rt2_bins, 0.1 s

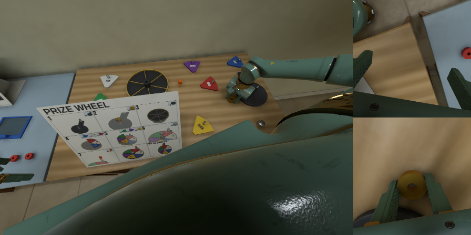R 337 -456 15, 0 0 -100, 92 40 0, 38. L 352 471 126, 0 0 -100, 74 67 0, 110. Base. Camera 116 -25 569, 39 -17 -90, -40 -91 0

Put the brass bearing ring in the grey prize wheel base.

0 128 126 141 128 128 128 193 128 128 128 128 128 128 0 128 128 128
